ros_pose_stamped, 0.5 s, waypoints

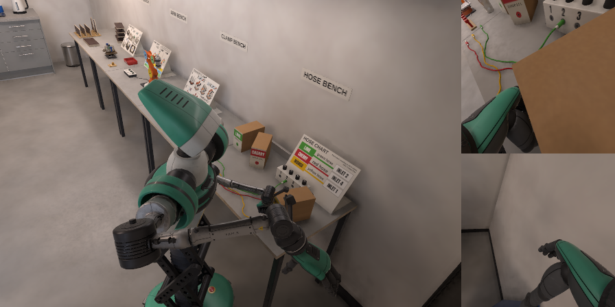R 475 -361 555, 0 0 -100, 100 0 0, 96, tips 15 -12 123, 21 106 124, 4 106 125, -13 107 122, -28 104 102. L 347 305 34, 36 -17 -92, 51 -79 35, 6, tips 17 -30 107, 19 -58 109, 6 -43 74, -10 -40 66, -22 -39 59. Base. Camera 352 -849 1259, -17 79 -59, 97 25 6
right_pose: {position: {x: 0.4749, y: -0.3608, z: 0.5546}, orientation: {x: -0.707, y: -0.707, z: -0.001, w: 0.000}}
right_gripper: {position: 0.0960}
right_thumb: {thumb_x: 0.0149, thumb_y: -0.0119, thumb_z: 0.1231}
right_index: {index_x: 0.0211, index_y: 0.1056, index_z: 0.1242}
right_middle: {middle_x: 0.0039, middle_y: 0.1062, middle_z: 0.1253}
right_ring: {ring_x: -0.0126, ring_y: 0.1067, ring_z: 0.1216}
right_little: {little_x: -0.0282, little_y: 0.1044, little_z: 0.1022}
left_pose: {position: {x: 0.3474, y: 0.3048, z: 0.0343}, orientation: {x: 0.934, y: 0.293, z: 0.147, w: 0.139}}
left_gripper: {position: 0.0061}
left_thumb: {thumb_x: 0.0172, thumb_y: -0.0295, thumb_z: 0.1068}
left_index: {index_x: 0.0185, index_y: -0.0580, index_z: 0.1086}
left_middle: {middle_x: 0.0064, middle_y: -0.0432, middle_z: 0.0744}
left_ring: {ring_x: -0.0099, ring_y: -0.0400, ring_z: 0.0664}
left_little: {little_x: -0.0216, little_y: -0.0394, little_z: 0.0594}
base: {forward: 0.0000, left: 0.0000, turn_left: 0.000}

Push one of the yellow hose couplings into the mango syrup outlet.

right_pose: {position: {x: 0.4750, y: -0.3606, z: 0.5545}, orientation: {x: -0.707, y: -0.707, z: 0.000, w: 0.000}}
left_pose: {position: {x: 0.3477, y: 0.3048, z: 0.0343}, orientation: {x: 0.934, y: 0.293, z: 0.147, w: 0.140}}
left_gripper: {position: 0.0000}
left_thumb: {thumb_x: 0.0193, thumb_y: -0.0476, thumb_z: 0.0980}
left_index: {index_x: 0.0216, index_y: -0.0426, index_z: 0.0984}
left_middle: {middle_x: 0.0065, middle_y: -0.0433, middle_z: 0.0697}
left_ring: {ring_x: -0.0099, ring_y: -0.0400, ring_z: 0.0618}
left_little: {little_x: -0.0206, little_y: -0.0393, little_z: 0.0564}
base: {forward: 0.0000, left: 0.0000, turn_left: -0.001}
